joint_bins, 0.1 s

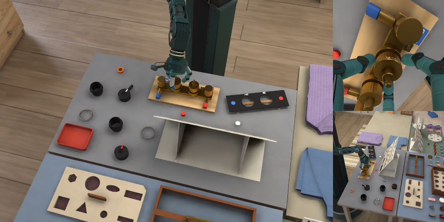R joints -57 -17 113 -17 -60 -153, 246 202 77, 0 -1 -100, -83 -55 1, 50, tips 0 -33 153, 29 16 153, -29 17 153. Torso joints 838. Base. Camera 807 928 1321, -30 -43 -85, -79 61 -3

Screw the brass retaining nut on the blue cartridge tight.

129 128 128 130 128 125 86 128 128 128 128 128 128 128 128 128 128 128 128 128
